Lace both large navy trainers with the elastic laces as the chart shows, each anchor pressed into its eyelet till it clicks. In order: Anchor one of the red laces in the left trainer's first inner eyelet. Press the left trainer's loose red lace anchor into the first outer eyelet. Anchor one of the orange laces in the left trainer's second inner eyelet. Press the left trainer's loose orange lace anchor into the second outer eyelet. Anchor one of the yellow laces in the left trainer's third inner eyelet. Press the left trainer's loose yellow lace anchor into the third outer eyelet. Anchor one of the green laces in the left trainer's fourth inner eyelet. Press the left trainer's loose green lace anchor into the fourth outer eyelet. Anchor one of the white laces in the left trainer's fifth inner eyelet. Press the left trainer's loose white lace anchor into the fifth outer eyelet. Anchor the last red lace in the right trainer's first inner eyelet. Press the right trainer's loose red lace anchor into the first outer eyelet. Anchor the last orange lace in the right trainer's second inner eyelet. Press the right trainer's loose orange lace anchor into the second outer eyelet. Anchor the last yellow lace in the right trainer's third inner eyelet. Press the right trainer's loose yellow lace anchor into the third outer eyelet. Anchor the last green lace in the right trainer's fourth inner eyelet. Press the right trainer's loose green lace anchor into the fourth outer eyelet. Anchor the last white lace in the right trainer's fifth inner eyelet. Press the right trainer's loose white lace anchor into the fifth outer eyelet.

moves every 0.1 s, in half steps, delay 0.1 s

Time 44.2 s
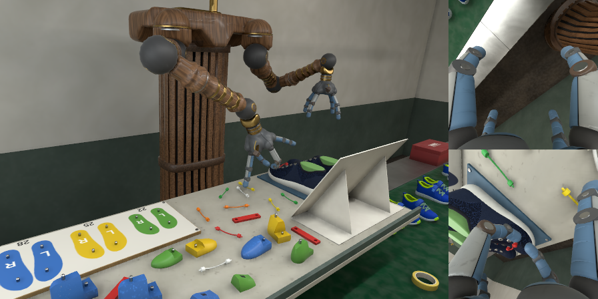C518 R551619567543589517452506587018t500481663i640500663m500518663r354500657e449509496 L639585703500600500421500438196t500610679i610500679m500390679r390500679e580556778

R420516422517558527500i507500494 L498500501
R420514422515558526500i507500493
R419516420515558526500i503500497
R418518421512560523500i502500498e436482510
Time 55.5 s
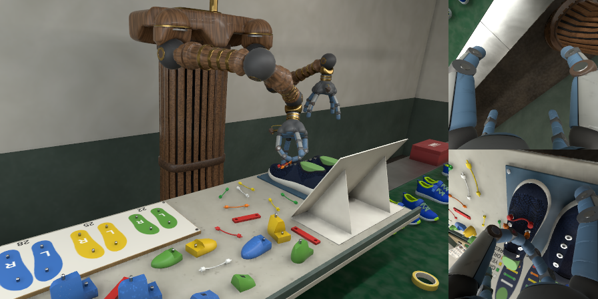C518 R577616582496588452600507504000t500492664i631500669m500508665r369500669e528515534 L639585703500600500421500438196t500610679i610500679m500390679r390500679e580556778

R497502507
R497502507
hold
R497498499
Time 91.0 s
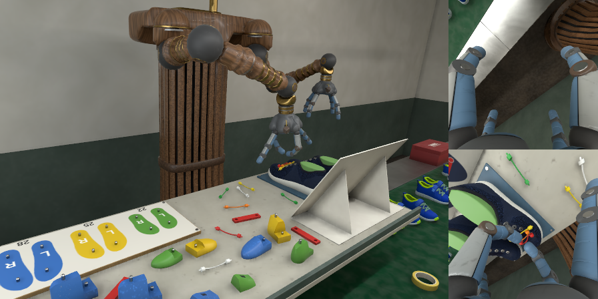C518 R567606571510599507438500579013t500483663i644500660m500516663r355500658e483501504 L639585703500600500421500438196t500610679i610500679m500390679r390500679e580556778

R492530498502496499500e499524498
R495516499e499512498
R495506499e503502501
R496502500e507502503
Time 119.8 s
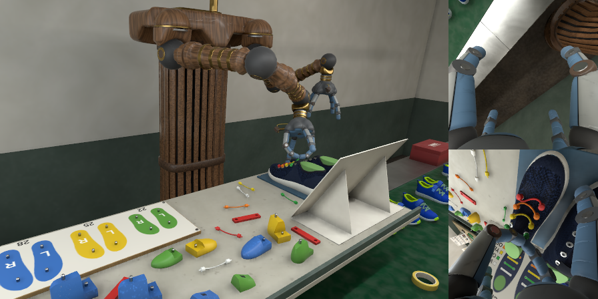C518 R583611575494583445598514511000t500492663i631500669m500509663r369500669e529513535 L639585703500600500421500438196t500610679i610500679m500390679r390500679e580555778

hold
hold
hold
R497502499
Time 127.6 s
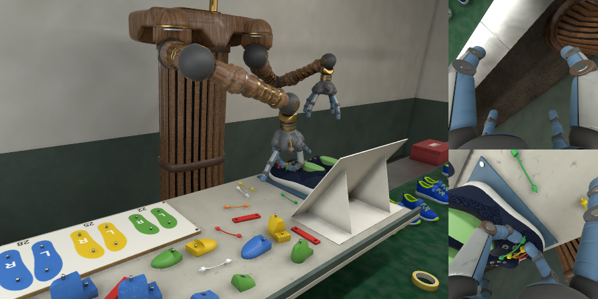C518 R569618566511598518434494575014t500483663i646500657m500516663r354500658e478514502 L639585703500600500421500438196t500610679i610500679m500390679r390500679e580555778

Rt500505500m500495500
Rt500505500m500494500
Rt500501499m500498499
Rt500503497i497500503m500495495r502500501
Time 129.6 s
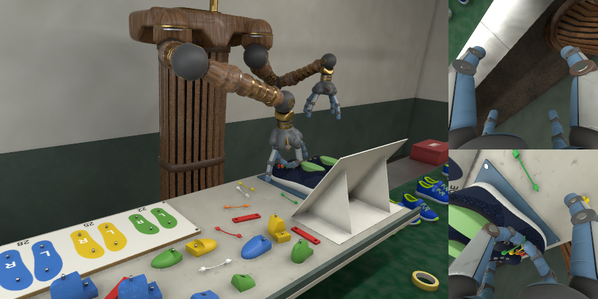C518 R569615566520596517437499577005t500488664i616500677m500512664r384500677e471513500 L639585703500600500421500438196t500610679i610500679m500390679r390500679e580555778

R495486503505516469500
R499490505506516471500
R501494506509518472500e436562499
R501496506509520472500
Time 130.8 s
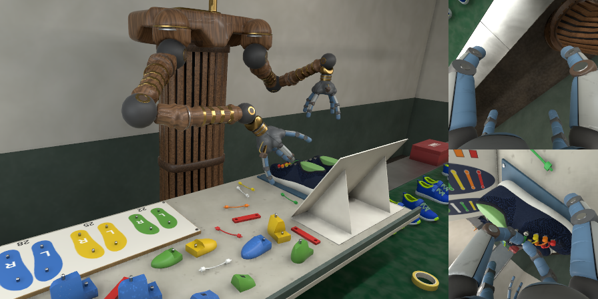C518 R572611568571569512471514595005t500488664i616500677m500512664r384500677e434553504 L639585703500600500421500438196t500610679i610500679m500390679r390500679e580555778

hold
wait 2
R496500500
Rt500504497m500493495
Ri501500499
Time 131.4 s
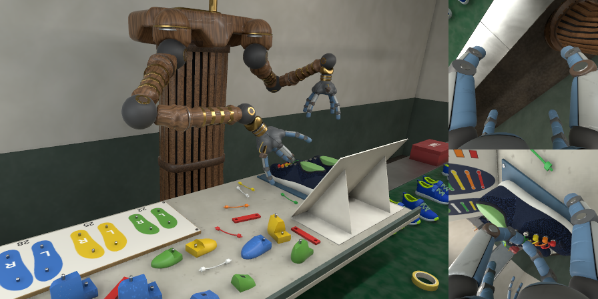C518 R572611568571569511471514595005t500488664i616500677m500512664r384500677e434553505 L639585703500600500421500438196t500610679i610500679m500390679r390500679e580555778

R497500499t500503497i503500499m500494495r498500499
R497502499i504500498r496500498
R497504499i505500498r495500498
R497504499i504500498m500495496r495500498
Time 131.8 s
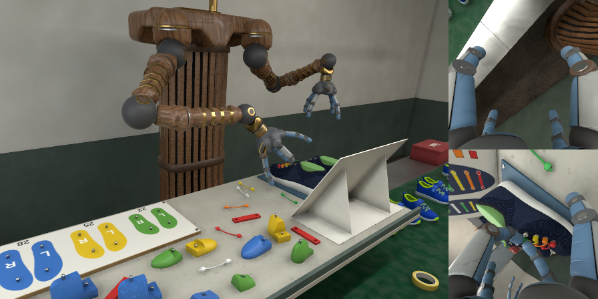C518 R572612568571569511471514595005t500488663i618500676m500512663r382500676e434553505 L639585703500600500421500438196t500610679i610500679m500390679r390500679e580555778

R497504499i504500498m500495497r496500498
Ri503500498
R497502499i503500498r498500499
R496502500r498500499
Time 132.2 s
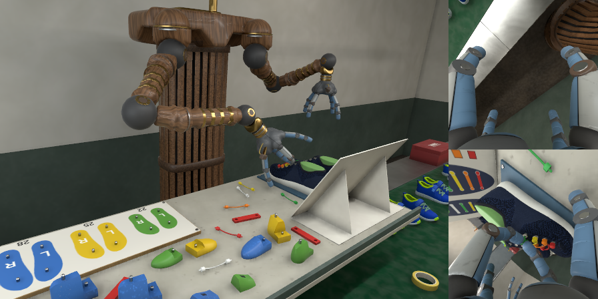C518 R572612568571569511471514595005t500488663i623500673m500512663r377500673e434554505 L639585703500600500421500438196t500610679i610500679m500390679r390500679e580555778

R495502499i502500499r498500499
R492504498
hold
hold
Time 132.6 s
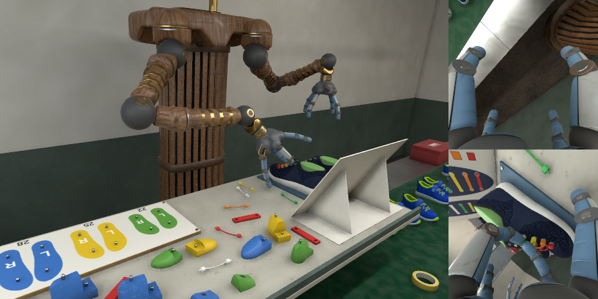C518 R572613568571569511471514595005t500488663i625500672m499512663r375500673e433554505 L639585703500600500421500438196t500610679i610500679m500390679r390500679e580555778

hold
Rt500506496i502500499m501490493r497500498
Rt500511492i501500500m501484487r498500499
Rt500514489i497500502m501479482r503500501
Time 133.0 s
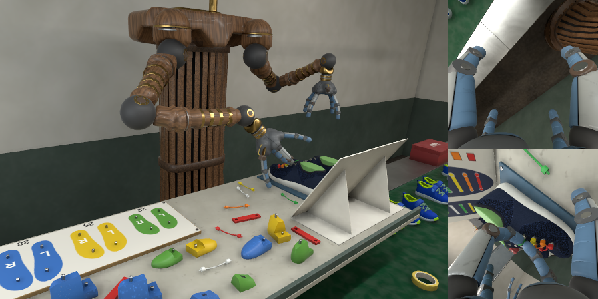C518 R572613568571569511471514595005t500488663i626500672m499512663r374500672e433554505 L639585703500600500421500438196t500610679i610500679m500390679r390500679e580555778

R497502499t500514488i493500503m501478481r507500504
R498504501i494500503r508500504
R500506500i494500503r506500503
R501508502i495500502r505500502
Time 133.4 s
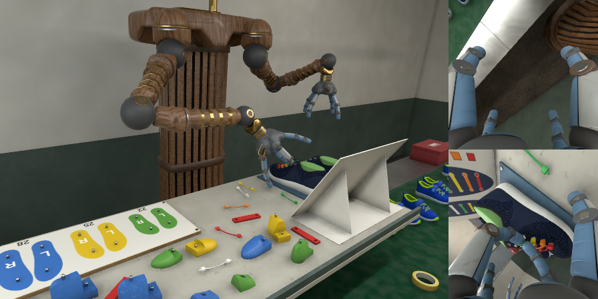C518 R572613568571569511471514595005t500488663i621500674m499512663r379500675e433554505 L639585703500600500421500438196t500610679i610500679m500390679r390500679e580555778

R501508502
R503510501
R503510501
R501508502
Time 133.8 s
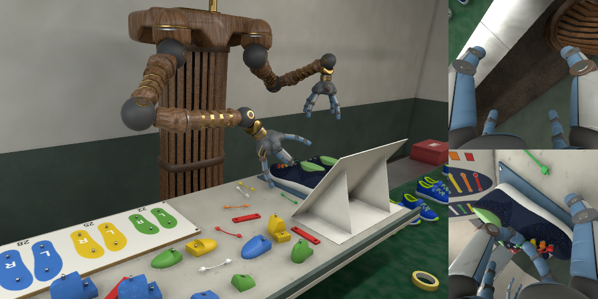C518 R572615568571569511471514595005t500488663i616500676m499512663r384500676e433555505 L639585703500600500421500438196t500610679i610500679m500390679r390500679e580555778

hold
hold
R498498501
hold
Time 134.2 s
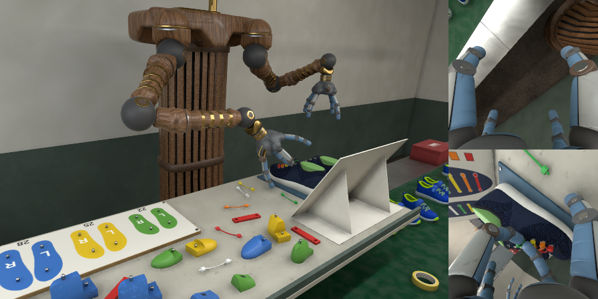C518 R572615568571569511471514595005t500488663i616500676m499512663r384500676e433555505 L639585703500600500421500438196t500610679i610500679m500390679r390500679e580555778

R498500501
hold
R496498500
hold
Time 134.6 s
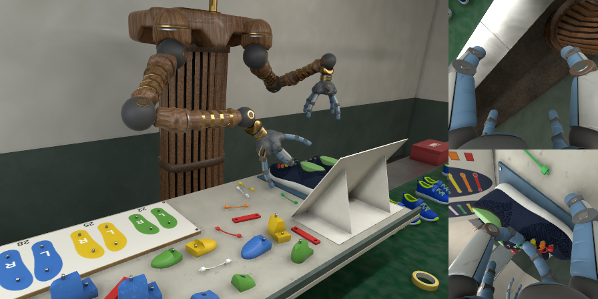C518 R572615568571569511471514595005t500488663i616500676m499512663r384500676e433555505 L639585703500600500421500438196t500610679i610500679m500390679r390500679e580555778

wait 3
R498500501t500513489i503500499m501481483r498500499
R500504500t500505494i514500493m501490491r487500494
R500506500t500497498i519500490m501502497r481500489
R500506500t500494500i522500486m501506500r478500486
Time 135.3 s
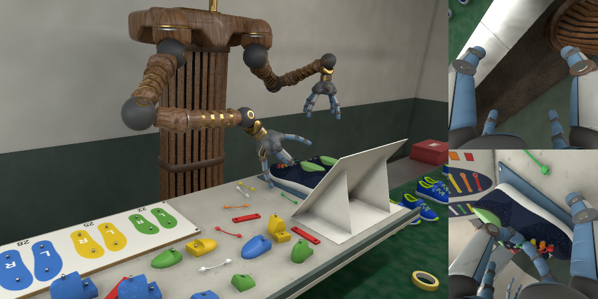C518 R572615568571569511471514595005t500488663i620500675m499512663r380500675e433555505 L639585703500600500421500438196t500610679i610500679m500390679r390500679e580555778

Rt500494501i514500491m501507501r484500489
Ri515500489m500507503r488500491
Rt500499500i515500489m500507503
Ri517500487m501507504
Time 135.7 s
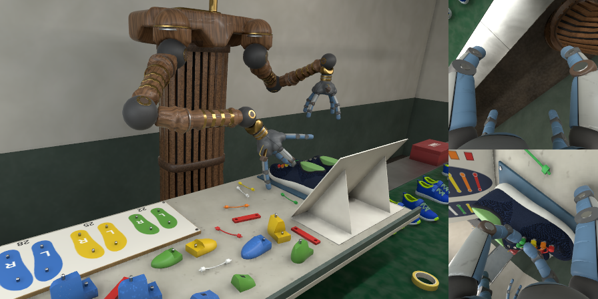C518 R573615568571570511471514595014t500482663i631500669m500515660r356500660e435554505 L639585703500600500421500438196t500610679i610500679m500390679r390500679e580555778

Ri518501485
R496504500i514501487m502505504
R494496501i513501487m502505504
R491484501500500496500i512501486m503506504
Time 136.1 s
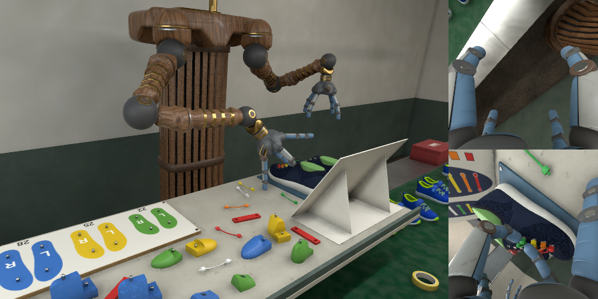C518 R573614568570570511471515595016t500482663i644499659m498517661r354500658e435554505 L639585703500600500421500438196t500610679i610500679m500390679r390500679e580555778

R488478500493492497500i500501500
R487478498485482498500i495500506m500499499
R478490490475474506500m499496498e510436478
R459510478469466514500i496499504e506430480
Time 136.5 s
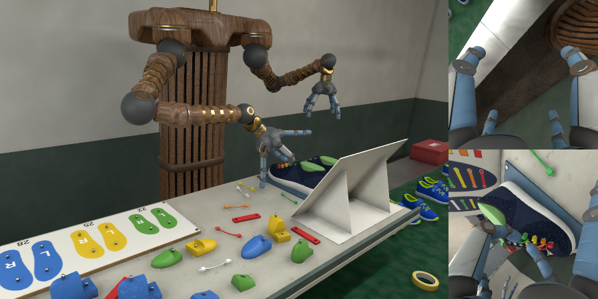C518 R571611567571570511467518593022t500482663i652501652m501523665r354500658e434548503 L639585703500600500421500438196t500610679i610500679m500390679r390500679e580555778

R442528465466460525500e505420478
R428536457466458532500e510420482
R421538454469458537500e524400481
R418540453471458541500
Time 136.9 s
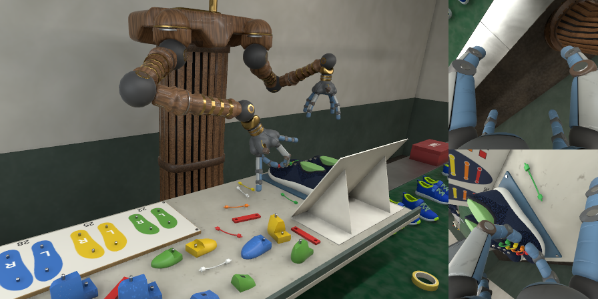C518 R559616561555583510437533571018t500482663i647500657m500519663r354500658e435533499 L639585703500600500421500438196t500610679i610500679m500390679r390500679e580556778

R420540452474456542500
R423538453478454541500
R424536455482454539500
R426536458483456538500
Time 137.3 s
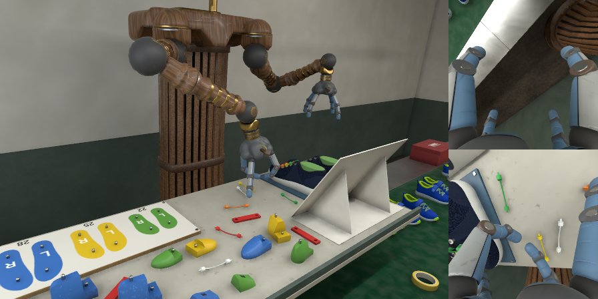C518 R541626550526596506411522539018t500482663i647500657m500519663r354500658e445508496 L639585703500600500421500438196t500610679i610500679m500390679r390500679e580556778

R438532467487464533500
R458520476491474524500
R476510487495486515500
R488504496
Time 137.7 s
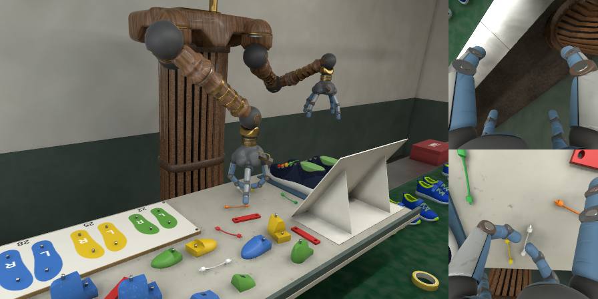C518 R528633543503600501401503512018t500482663i647500657m500519663r354500658e456498498 L639585703500600500421500438196t500610679i610500679m500390679r390500679e580555778

hold
hold
hold
R496502500500492500500
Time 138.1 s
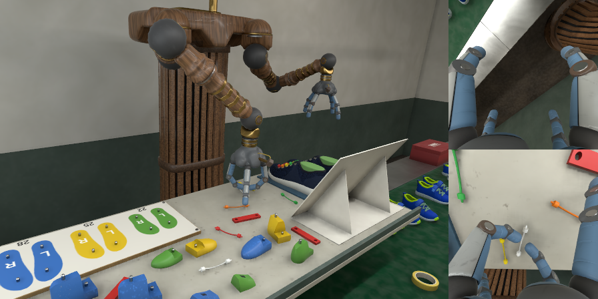C518 R526633542500600500400500510018t500482663i647500657m500519663r354500658e457498498 L639585703500600500421500438196t500610679i610500679m500390679r390500679e580555778

R496506500500480500500
R497508499499470498500
R497510499499462498500
R496512500500458500500
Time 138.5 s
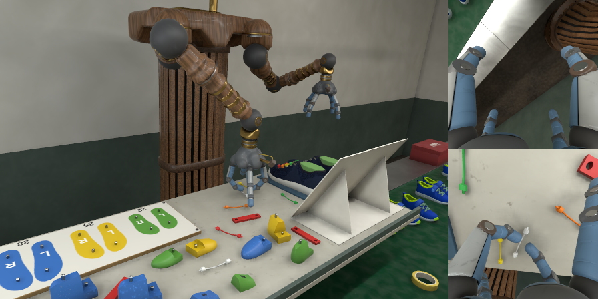C518 R526635542501600500400500492018t500482663i647500657m500519663r354500658e458498498 L639585703500600500421500438196t500610679i610500679m500390679r390500679e580556778

R496512500500458500500
R497514502500468500500
R497514502500480500500
R497512499500490500500
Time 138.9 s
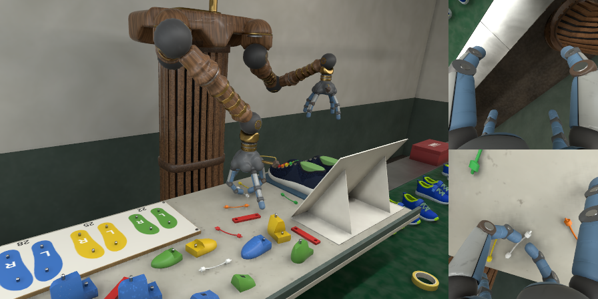C518 R526638542500600500406500466018t500482663i647500657m500519663r354500658e461498499 L639585703500600500421500438196t500610679i610500679m500390679r390500679e580555778

R497508499
R497504502
hold
hold
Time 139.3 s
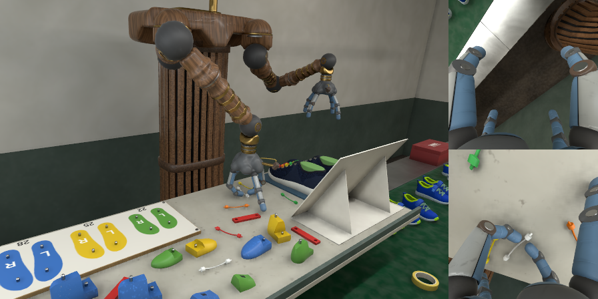C518 R526640542500600500407500463018t500482663i647500657m500519663r354500658e462499499 L639585703500600500421500438196t500610679i610500679m500390679r390500679e580556778

hold
Rt500505500m500495500
hold
Rt500505500m500495500
Rt500505500m500494499
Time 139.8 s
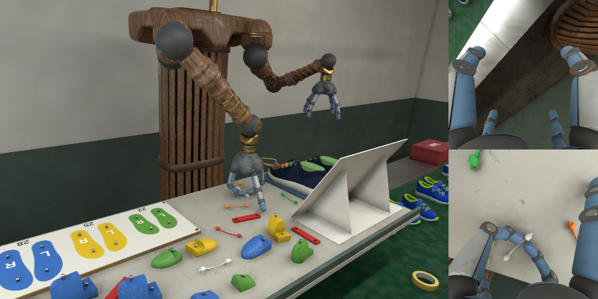C518 R526640542500600500407500463009t500486663i647500657m500515663r354500658e462499499 L639585703500600500421500438196t500610679i610500679m500390679r390500679e580556778

Rt500505500m500494499
Rt500505500m500495500
Rt500504500m500495500
Rt500502499i498500501m500497498r501500500
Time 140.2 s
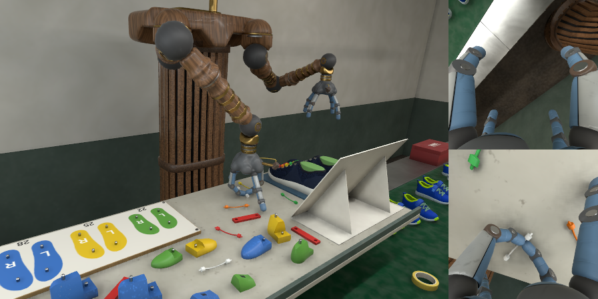C518 R526640542500600500407500463000t500492663i647500657m500509663r354500658e462499499 L639585703500600500421500438196t500610679i610500679m500390679r390500679e580556778

Rt500504497i494500505m500494495r505500504
Ri493500506m500494495r508500506
Ri492500506r508500506
Ri492500506r508500506
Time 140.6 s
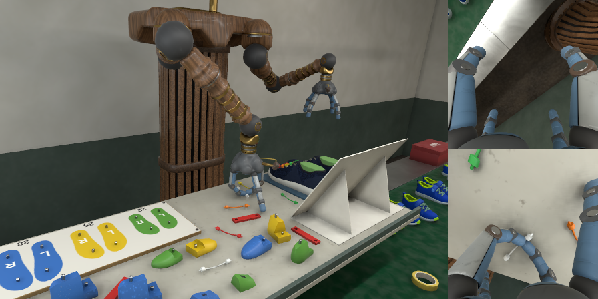C518 R526640542500600500407500463000t500492663i641500662m500508663r360500663e462499499 L639585703500600500421500438196t500610679i610500679m500390679r390500679e580556778

Ri492500506r508500506
Ri492500505r508500505
Ri492500505r508500505
R497502499i492500505r508500505
